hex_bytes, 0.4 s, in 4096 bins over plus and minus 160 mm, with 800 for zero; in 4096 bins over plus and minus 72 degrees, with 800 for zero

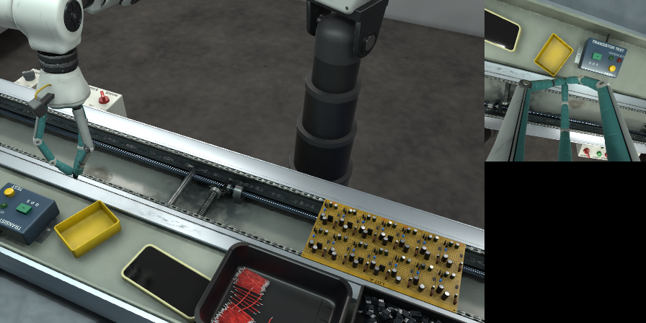R -312 621 605, -9 98 -17, -78 4 63, 2, tips 0 -7 198, 8 3 199, -6 3 199. Base. Camera 730, 0 71 71, 100 0 0

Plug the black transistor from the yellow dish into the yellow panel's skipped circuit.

6EB65C7C678D76AB95FFF8008008007EA7F57F88118007FC800800800
